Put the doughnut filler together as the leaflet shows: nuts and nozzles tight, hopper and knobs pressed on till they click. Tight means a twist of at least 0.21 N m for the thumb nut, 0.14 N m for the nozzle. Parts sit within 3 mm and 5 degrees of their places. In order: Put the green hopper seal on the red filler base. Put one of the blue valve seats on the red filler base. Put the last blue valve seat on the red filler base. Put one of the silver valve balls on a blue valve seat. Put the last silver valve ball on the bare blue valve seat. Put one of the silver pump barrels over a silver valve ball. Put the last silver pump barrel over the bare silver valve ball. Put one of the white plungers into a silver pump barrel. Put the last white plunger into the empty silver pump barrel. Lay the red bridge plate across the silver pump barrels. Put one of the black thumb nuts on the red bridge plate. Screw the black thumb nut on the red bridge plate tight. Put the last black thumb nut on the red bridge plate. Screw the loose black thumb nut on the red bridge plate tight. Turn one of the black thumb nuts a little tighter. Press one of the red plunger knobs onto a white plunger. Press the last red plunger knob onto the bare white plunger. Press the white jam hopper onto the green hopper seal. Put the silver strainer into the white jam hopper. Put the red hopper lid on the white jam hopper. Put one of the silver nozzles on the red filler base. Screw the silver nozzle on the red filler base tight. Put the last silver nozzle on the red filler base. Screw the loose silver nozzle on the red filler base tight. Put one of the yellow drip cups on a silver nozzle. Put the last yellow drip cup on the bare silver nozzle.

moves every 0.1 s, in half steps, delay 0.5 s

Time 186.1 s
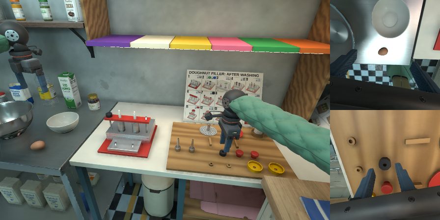C530 R563628390500600500497500600042e603568270 L360576421499600500595500467110e261555350

R502530496e494508513
R501522497e494506513
R501508497
hold
hold
R501498497500500500477
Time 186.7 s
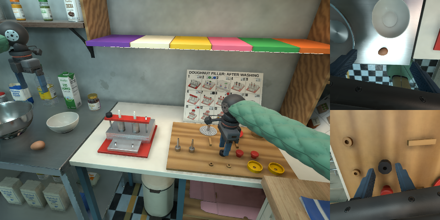C530 R563634390500600499496501600042e603571270 L360576421499600500595500467110e261555350

hold
hold
hold
hold
hold
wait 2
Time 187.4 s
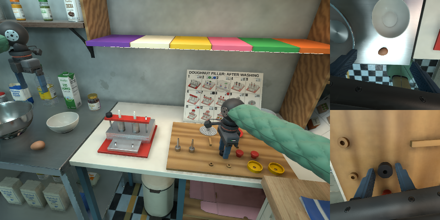C530 R563637390500600499496501600042e603571270 L360576421499600500595500467110e261555350

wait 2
R501486497
R499472498
R489454502500494500500
R474440505500486500500
R454430511502472499500
R437426517500460500500
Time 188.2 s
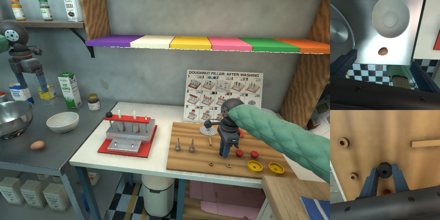C530 R563636390500600499496501600028e603570270 L360576421499600500595500467110e261555350

R422430523500450500500e474476560
R411432525500444500500e470474567
R408440524500444500500e465476571
R405446526501442502500e463486572
R404448529501440502500e458484575 Le509502511
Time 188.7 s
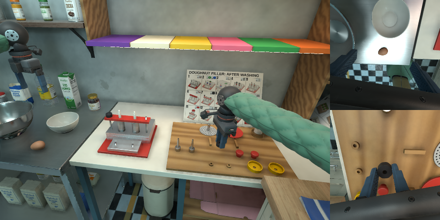C530 R555622392500600500479500598028e601566274 L360576421499600500595501467110e261555350

R408454527500440500500e455486574
R403458527500438500500e450490578
R400454527500438500500e446482578
R399462525500438500500
R398466526501436502500
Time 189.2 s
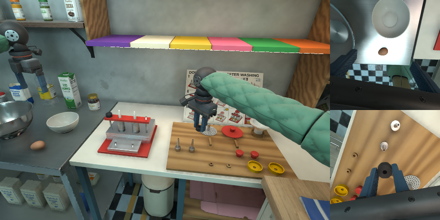C530 R532607399500600500434500575028e594559289 L360576421499600500595500467110e261554350

R399472528501436502500
R398476526501436502500e436494573
R407488522500440500500e437496568
R413496521500444500500e438498562
R432512516500456500500
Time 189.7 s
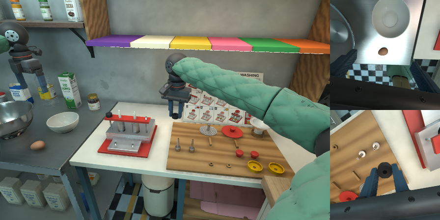C530 R506598407501600500404501529028e582555306 L360576421499600500595500467110e261556350

R449520514501468502500
R473524506501482502500
R488522500
R499510498500498500500
hold
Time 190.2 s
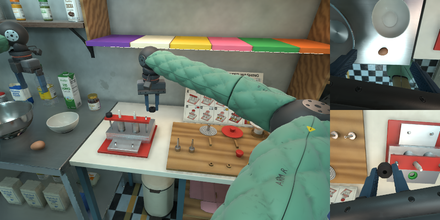C530 R482596413501600500402500478028e568553321 L360576421499600500595500467110e261556351

hold
hold
R500502500
R500508500
R500512500
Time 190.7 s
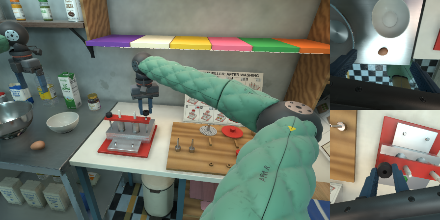C530 R478601415500600500405500470028e565556323 L360576421499600500595501467110e261555350

R502510499
R501506497
R501506497
R501506497
R502506496
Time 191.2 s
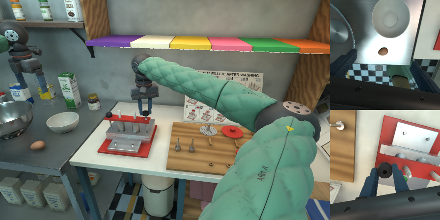C530 R478602415500600500405500470028e565557323 L360576421499600500595500467110e261556351

hold
R501500497
hold
hold
R501498497
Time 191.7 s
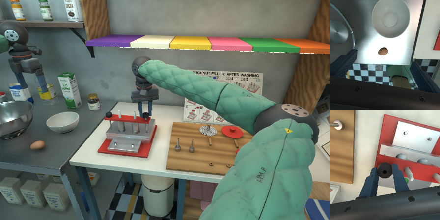C530 R478605415500600500405500470028e565558323 L360576421499600500595500467110e261556350

R501500497
R501504497
R501508497500508500500
R502506496500546500500e491508508
R502502496503586501500
R502498496503610501500e491500508
R502498496500616500500
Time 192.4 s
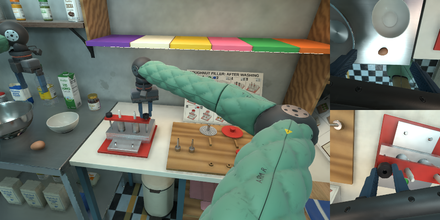C530 R478605415500600500405500470028e565559324 L360576421499600500595500467110e261556351

R502498496500616500500
R501498497500616500500e489504509
R501498497500616500500
R501498497500614500500e489502509
R499498496500616500500
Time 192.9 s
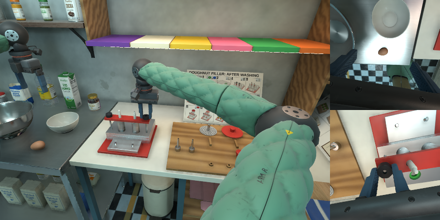C530 R479607415500600500405500530028e566559323 L360576421499600500595500467110e261556350

R499498496500616500500e491502508
R499498496500616500500
R499500496500616500500e489500509
R499500496500614500500
R499500496500616500500
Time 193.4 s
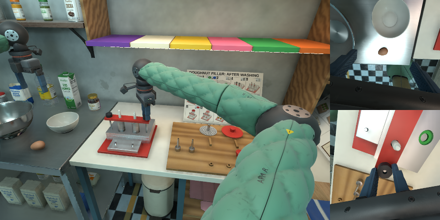C530 R479607415500600500476500597028e566558323 L360576421499600500595501467110e261555350

R499500498500618500500e489504509
R499500498500614500500
R499500498500614500500
R499500498500618500500e489504509
R499500498500618500500
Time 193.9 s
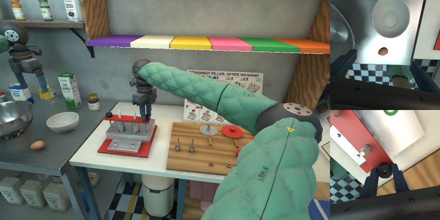C530 R478607415500600500570500571028e566558323 L360576421499600500595500467110e261555350

R499500498502616499500
R499500498502616499500e491506508
R499500498500614500500
R499500498500614500500e489500509
R500500500500616500500
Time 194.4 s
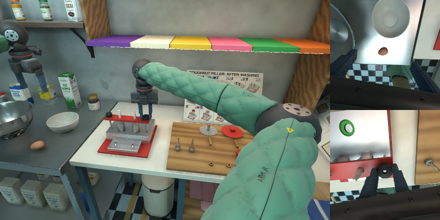C530 R478607415500600499597500477028e566557323 L360576421499600500595500467110e261556351

R502500499500614500500e489500509
R502500499500606500500
R501500497500570500500
hold
hold
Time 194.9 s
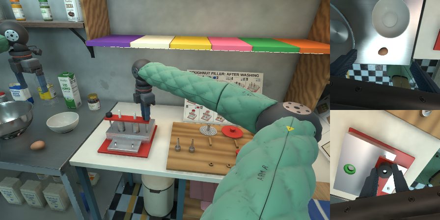C530 R478607415500600500530500405028e565556323 L360576421499600500595501467110e261555350

R501500497500500500500
hold
R501500497500500500515
R502498496500498500511
R502498496500490500500
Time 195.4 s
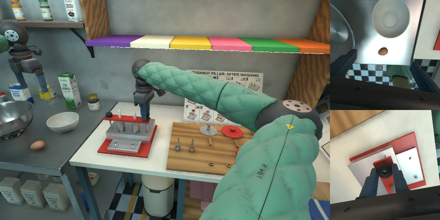C530 R478607415500600500470500405028e565556323 L360576421499600500595500467110e261555350

R502496496500454500500
R502496496500412500500e491508508
R502496496500386500500
R501496497501382502500e491506508
R501498497500382500500
R502496499500382500500
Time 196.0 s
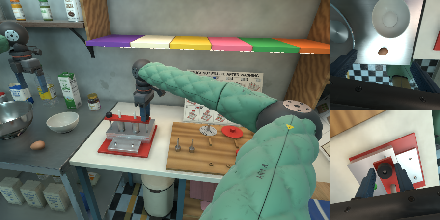C530 R478607415500600500481500402039e566556323 L360576421499600500595500467110e261555350

R501498497500384500500e491512508
R501498497500384500500
R502496496500382500500e491508508
R501496497500382500500
R501496497500382500500e489506509
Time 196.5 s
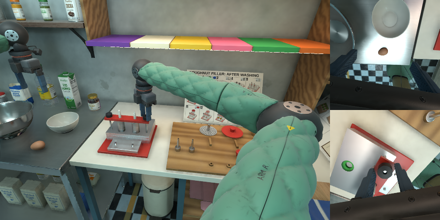C530 R478607415500600500574500433039e566557323 L360576421499600500595500467110e261555350

R501500497500382500500
R503498498500384500500e489504509
R502498496500382500500
R501496497500384500500
R501496497500382500500e491512508
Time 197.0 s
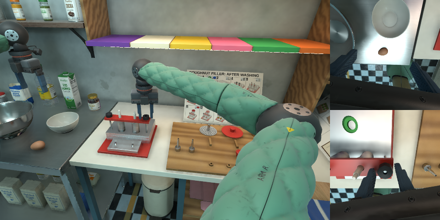C530 R478607415500600500595500530039e566558323 L360576421499600500595501467110e261555350

R501498497500382500500
R501496497500382500500e489504509
R501498497500382500500
R501496497501382502500e489502509
R502498496501382502500
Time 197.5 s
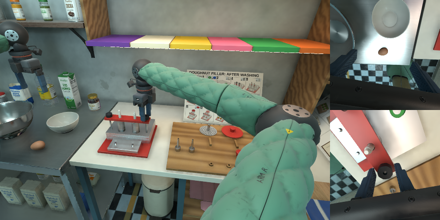C530 R478607415500600499523500597039e566559323 L360576421499600500595500467110e261555350

R502496496502382499500
R501496497502390499481e491510508
R501498497500424500500
R501496497500468500500
R501498497500494500500
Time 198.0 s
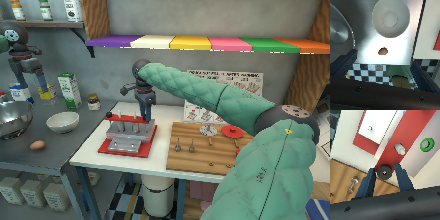C530 R478607415500600500427500569039e566559323 L360576421499600500595500467110e261556351

R501498497500504500500
R501498497500542500500
R501498497500586500500e489504509
R501498497500612500490
R501498497500618500500e489502509
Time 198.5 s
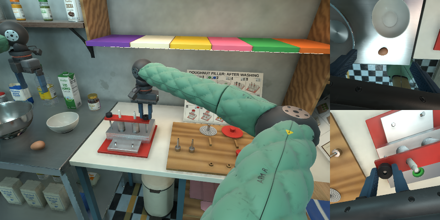C530 R478607415501600500402500522028e566559323 L360576421499600500595501467110e261555350

R501498497500618500500
R501498497500616500500e489502509
R501498497500616500500
R501498497500618500500e489502509
R501498497500616500500
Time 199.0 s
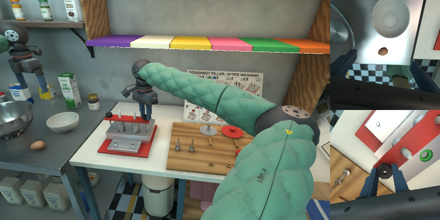C530 R478607415500600500440500580028e566559323 L360576421499600500595500467110e261555350

R501498497500618500500e489500509
R501498497500616500500
R501498497500618500500
R501498497500618500500e489502509
R501498497500618500500
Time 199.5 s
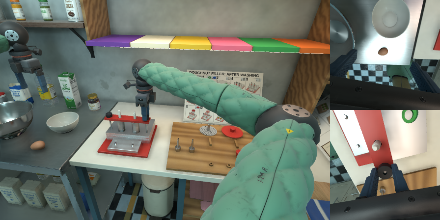C530 R478607415500600500538500592028e566558323 L360576421499600500595500467110e261555350

R501498497500618500500
R501498497500616500500e491508508
R501498497500618500500
R501498497500616500500e489500509
R501498497500618500500
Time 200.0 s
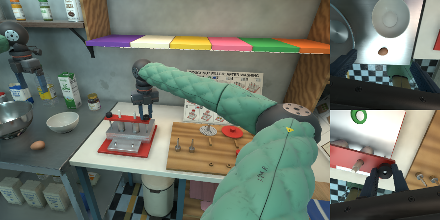C530 R478607415500600500599500514028e566557323 L360576421499600500595500467110e261555350

R501498497500616500500e489500509
R501498497500620500500
R501498497500618500500
R501498497500612500500e489502509
R501498497500580500500
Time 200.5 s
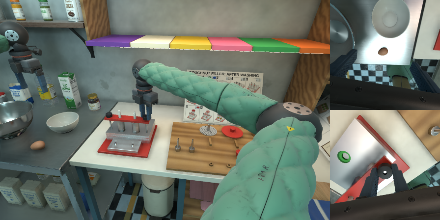C530 R478607415500600500563500423028e566557323 L360576421499600500595500467110e261555350

R501498497500536500500
hold
hold
R501498497500498500514
R501498497500498500511
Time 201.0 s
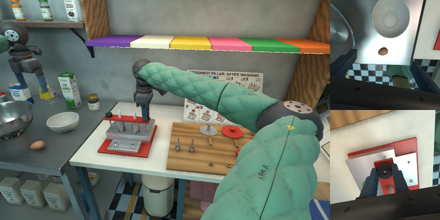C530 R478607415500600500474500404028e566555323 L360576421499600500595500467110e261555350

R501498497500500500500
hold
R501496497500498500500
R501496497500462500500
R501496497500418500500e491510508
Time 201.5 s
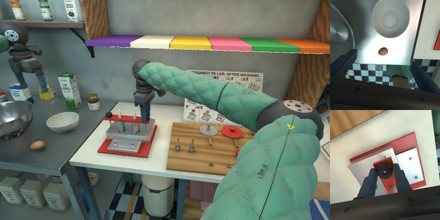C530 R478607415500600500470500404042e566556323 L360576421499600500595500467110e261555350

R501498497500390500500
R501496497500384500500e491510508
R501498497500382500500
R502496496500384500500e491508508
R502498496500382500500
